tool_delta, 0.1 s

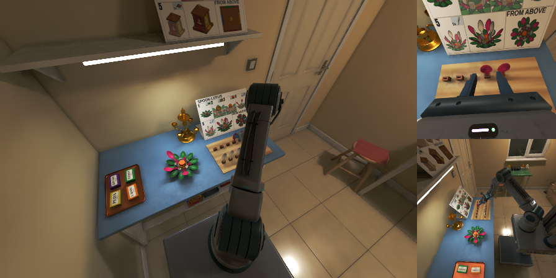R 205 707 715, -31 71 63, 90 0 43, 45. Base. Camera 1628, 0 72 69, 100 0 0

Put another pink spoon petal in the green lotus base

R495501518500501500500 B500500500
